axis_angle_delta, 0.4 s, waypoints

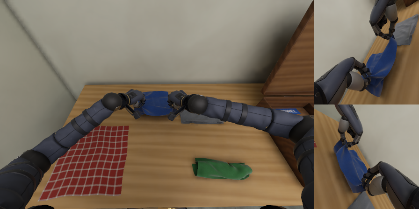R 556 -85 146, 26 -2 -96, 83 52 21, 0, tips 15 42 123, 24 53 125, 6 53 124, -10 43 56, -22 41 51. L 572 94 136, 26 -2 -97, -78 58 -22, 0, tips 16 -42 123, 24 -56 125, 6 -56 124, -10 -43 56, -22 -42 51. Base. Head 0 50. Camera 127 0 670, 64 0 -77, 0 -100 0

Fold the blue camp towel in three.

right position: -5.6 0.0 -4.1; rotation: 0.05 0.99 -0.13 7.8; thumb: 0.1 0.7 -0.2; index: -0.1 -0.4 -0.1; middle: -0.1 -0.2 -0.1; ring: 0.0 0.0 0.0; little: 0.1 -0.1 0.1
left position: -5.6 -0.1 -3.6; rotation: 0.06 0.99 -0.13 7.7; gripper: 0.0; thumb: 0.0 -0.7 -0.2; index: -0.1 0.4 -0.1; middle: 0.0 0.4 -0.2; ring: 0.0 0.0 0.0; little: 0.1 0.1 0.0
base: 0.0 0.0 0.0
head: 0.0 0.2
